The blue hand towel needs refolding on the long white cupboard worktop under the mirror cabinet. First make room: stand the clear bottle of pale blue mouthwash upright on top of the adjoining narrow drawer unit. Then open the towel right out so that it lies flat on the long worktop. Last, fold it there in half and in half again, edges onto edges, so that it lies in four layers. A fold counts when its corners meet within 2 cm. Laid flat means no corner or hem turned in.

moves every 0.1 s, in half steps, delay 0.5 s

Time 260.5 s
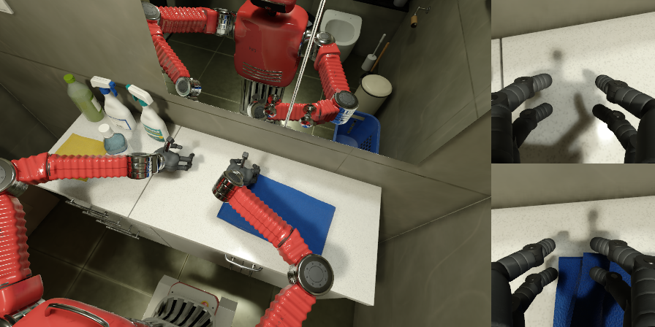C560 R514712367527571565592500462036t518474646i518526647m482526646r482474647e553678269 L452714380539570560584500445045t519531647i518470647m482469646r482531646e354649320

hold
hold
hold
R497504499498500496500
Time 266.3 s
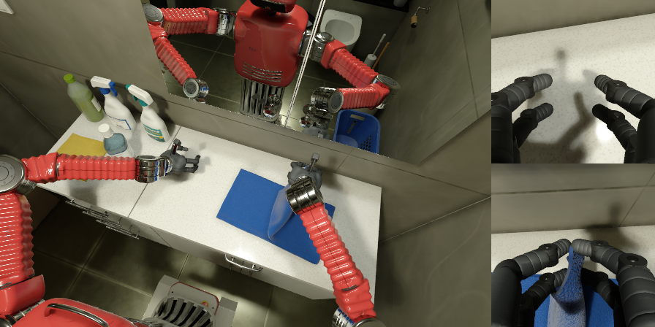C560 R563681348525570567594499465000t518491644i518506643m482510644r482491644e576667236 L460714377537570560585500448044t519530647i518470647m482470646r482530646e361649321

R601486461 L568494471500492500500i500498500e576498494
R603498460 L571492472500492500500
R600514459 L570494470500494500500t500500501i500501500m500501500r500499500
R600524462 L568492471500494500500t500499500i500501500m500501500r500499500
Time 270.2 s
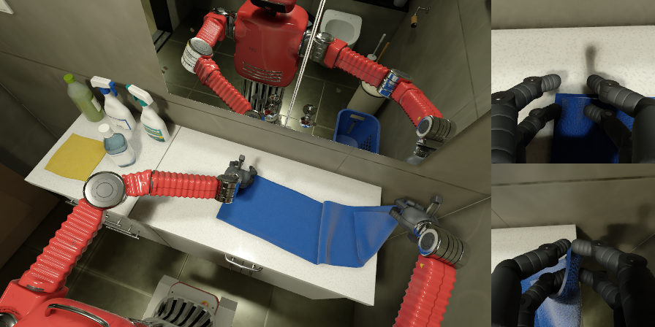C560 R638684320525570567594500465000t518491644i518506643m482510644r482491644e583671214 L512723370527570566592500462026t519521647i518479646m482480646r482520646e418659318

Lt500495500i500504500m500505500r500496500
L504498498t500495500i500505500m500505500r500496500
L504498498t500495500i500505500m500506500r500496500
Lt500495500i500505500m500506500r500496500
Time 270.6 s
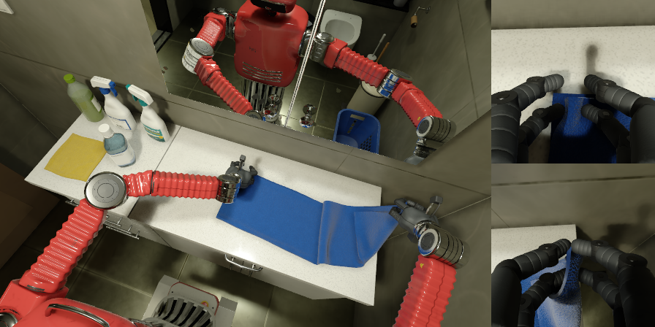C560 R638684320525570567594500465000t518491644i518506643m482510644r482491644e583671214 L512723370527570566593500462020t519518646i518482646m482483646r482517646e418660318

L501498497t500495500i500505500m500506499r500496500
Lt500495500i500505500m500507499r500495500
Lt500495500i500505500m500507499
L500496500t500495500i500505500m500507499r500494499
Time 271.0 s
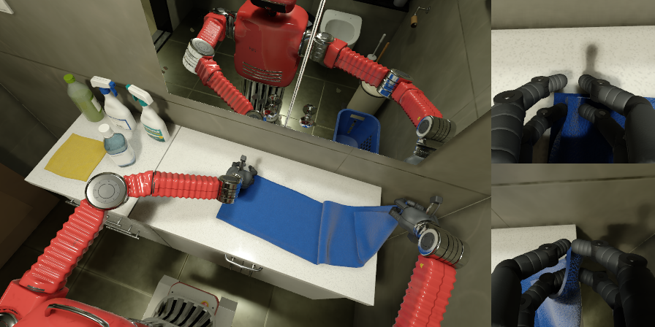C560 R638684320525570567594500465000t518491644i518506643m482510644r482491644e583671214 L513723369527570566593500462009t519512647i518487646m482487647r482513646e419660318

L496484502t500494500i500506500m500503499r500498500
L492470502i500507499r500498499e495478498
L490456503t500494497i500508496m500509496r500491496
L489450501t500486492i500521489m500522490r500479490
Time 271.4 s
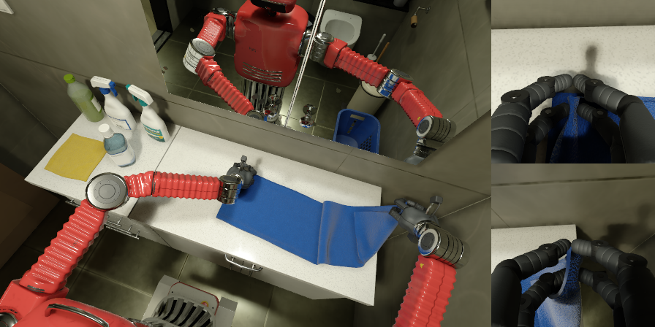C560 R638684320525570567594500465000t518491644i518506643m482510644r482491644e583671214 L513723369527570566593500462000t519507647i518492647m482491647r482512647e419660317

L491464500t500477486i500532480m500533481r500467482
L495478503t500472482i500539473m500539473r500460475
hold
Lt500474483i500539473
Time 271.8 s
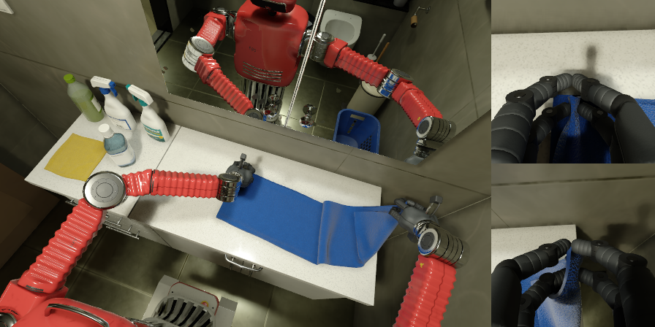C560 R638684320525570567594500465000t518491644i518506643m482510644r482491644e583671214 L513719370527570566593500462000t519504649i518492649m482492648r482513648e418658317

hold
L499496498
hold
hold
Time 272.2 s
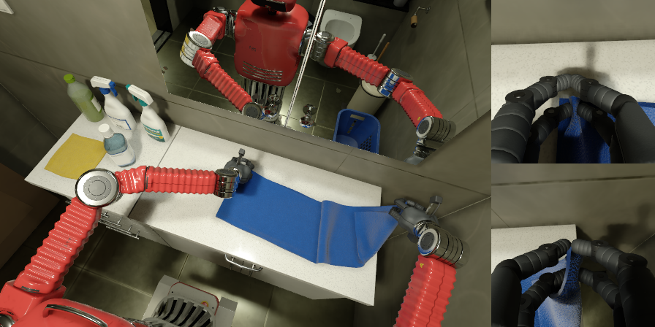C560 R638685320525570567594500465000t518491644i518506643m482510644r482491644e583670214 L511713370527570566592500462000t519502647i518493648m482494647r482511647e416654317

L499496498
L499496498
hold
hold
L499496498
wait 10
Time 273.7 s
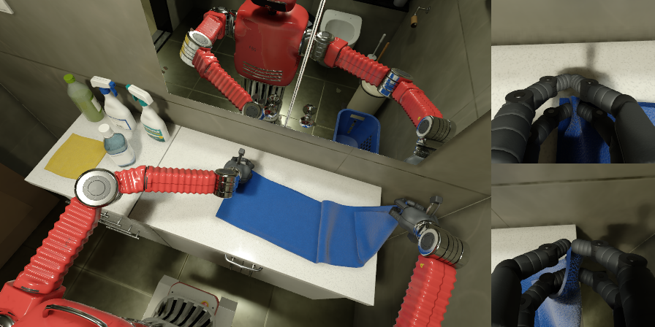C560 R638684320525570567594500465000t518491644i518506643m482510644r482491644e583670214 L511713370527570566593500462000t519502647i518493648m482494647r482511647e416653317

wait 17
R497500499 L485496501
R496504500 L469496505
R492508502 L446496512
R488512504500502500500 L428498517
R488516504 L414498520
R488518504498502501500 L409498520
R488518504 L407496521e418486511
R487520505500502500500 L410498522e418490507
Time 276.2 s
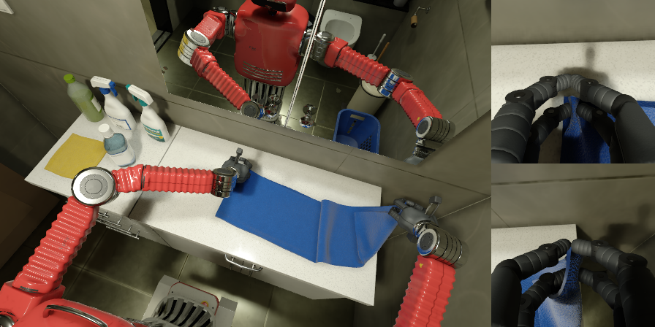C560 R638685320525570567594500465000t518491644i518506643m482510644r482491644e583671214 L509713370527570566593500462000t519502647i518493648m482494647r482511647e413653318

R487524505 L410498522e423492504
R483526507500502500500 L414496520
R479538507m500470482 L419494517
R475552508 L423498517
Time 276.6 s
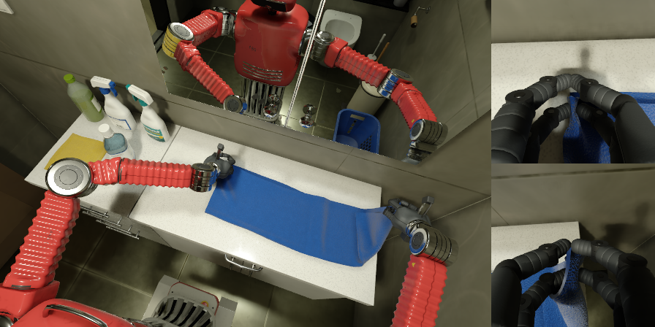C560 R635689322526570566593500464000t518491644i518506643m482510644r482491644e583672213 L491713375527570566592500462000t519502647i518493648m482494647r482511647e397650323

R470560511 L429500519
R470560511 L432498517
R472558508 L441496513
R478554505 L451496510e461498491
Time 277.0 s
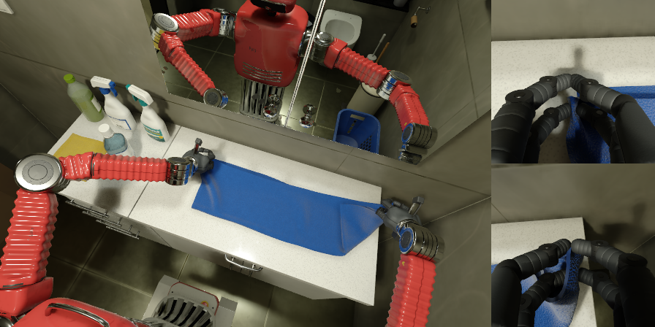C560 R633695323527570566593500463000t518491644i518506643m482510644r482491644e583674212 L472713380527570566592500462000t519502647i518493648m482494647r482511647e380648323

R486548503 L468496508
R494540501 L484496504
R501526497 L494498501
R503518496t500518491i500476486m500472484r500528484
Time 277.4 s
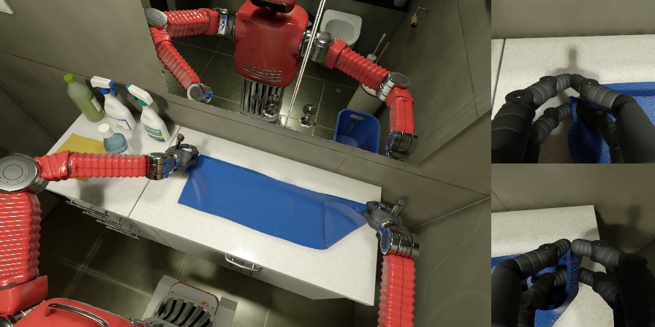C560 R627707326527570566593500462000t518491644i518506643m482510644r482491644e584678210 L457713384527570566592500462000t519502647i518493648m482494647r482511647e365649322

R504508495t500515492i500479488m500476487r500525487
R506502495t500514493i500481490m500477488r500523488
R508498494t500510496i500487494m500483493r500517493
R509496495t500501500i500499500m500496499r500504499
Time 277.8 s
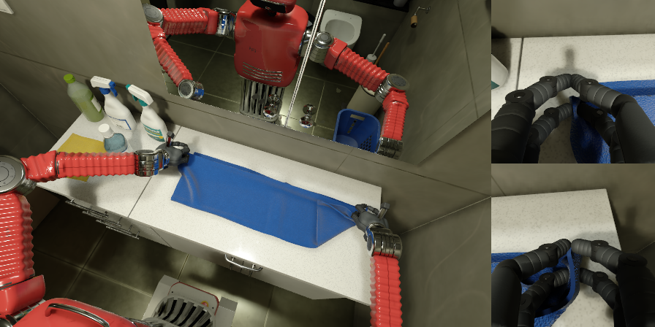C560 R623718327527570566593500462000t518491644i518506643m482510644r482491644e584681210 L450713386527570566592500462000t519502647i518493648m482494647r482512647e359649321

R507496496t500492502i500511503m500507502r500493502
R506496495t500494502i500510503m500505501r500495502
R506496495t500491502i500513503m500509501r500493501
R506496495t500497500i500505501m500504500r500497500
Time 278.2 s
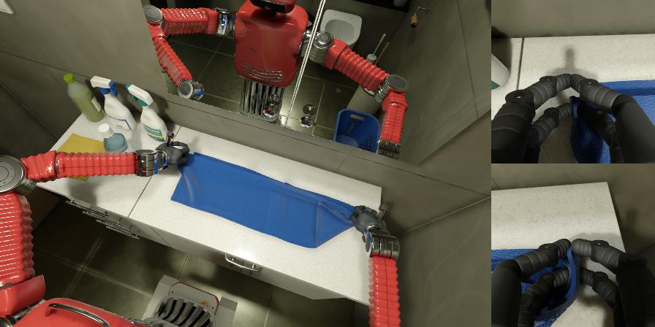C560 R624721327527570566593500462000t518491644i518506643m482510644r482490644e584682209 L450713386527570566592500462000t519502647i518493648m482494647r482512647e359649321

R505498497t500495500i500505500m500505500r500495500
R505498497t500499500i500501500m500501500r500498500
R504496495t500496500i500504500m500504500r500495499
R504496495t500498500i500502500m500502500r500498499
